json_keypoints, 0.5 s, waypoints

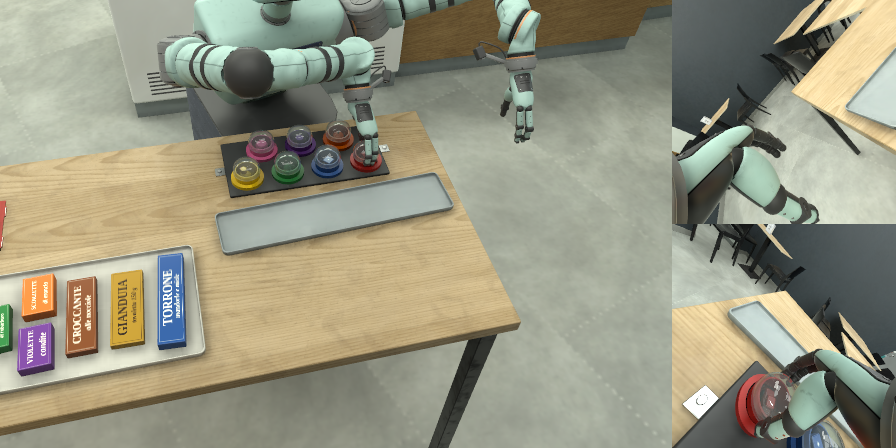R 450 71 843, 0 0 -100, 97 -26 0, 56, tips 12 4 105, 18 73 106, 3 72 105. L 597 339 930, 0 0 -100, -97 26 0, 72, tips 13 3 104, 17 -81 106, 4 -81 106. Base. Camera 1335 -523 1822, -56 33 -76, 48 88 3
{"right": {"points": [450.2, 70.6, 962.9, 413.3, 80.6, 843.0, 486.6, 60.8, 842.8], "thumb": [12.4, 4.4, 104.8], "index": [17.5, 73.5, 105.6], "middle": [2.9, 72.4, 105.4]}, "left": {"points": [597.4, 339.1, 1049.9, 552.9, 350.8, 929.8, 642.0, 327.0, 929.9], "thumb": [13.1, 3.5, 104.3], "index": [17.4, -81.3, 105.5], "middle": [3.7, -81.3, 105.7]}, "base": [0.0, 0.0, 0.000]}

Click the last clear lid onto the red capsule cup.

{"right": {"points": [450.2, 69.7, 962.9, 405.8, 81.6, 843.1, 493.8, 57.9, 842.8], "thumb": [12.4, -2.2, 104.9], "index": [17.6, 80.6, 105.6], "middle": [2.9, 81.6, 105.5]}, "left": {"points": [597.2, 339.1, 1050.1, 552.7, 350.9, 930.1, 641.9, 327.0, 930.2], "thumb": [13.2, 3.4, 104.3], "index": [17.4, -81.6, 105.5], "middle": [3.7, -81.5, 105.7]}}
